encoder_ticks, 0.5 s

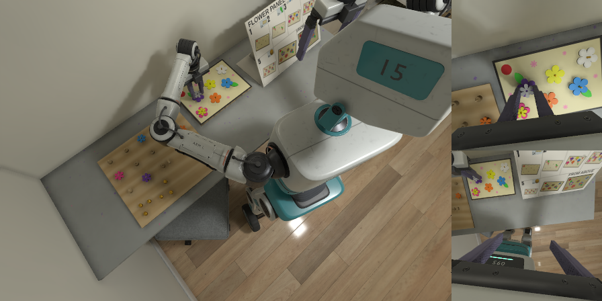R joints 140 25 -81 90 140 -115 81, 290 -93 373, 0 0 -100, 0 -100 0, 128. L joints 88 43 -79 84 -92 99 -129, 527 263 50, 0 0 -100, 19 -98 0, 34. Torso joints 383. Base. Camera -86 390 930, 33 -13 -94, -43 -90 -2
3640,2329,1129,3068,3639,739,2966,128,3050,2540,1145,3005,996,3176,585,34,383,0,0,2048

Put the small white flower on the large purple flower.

3640,2329,1129,3068,3639,739,2966,128,3044,2540,1143,3004,992,3170,583,25,383,0,0,2048
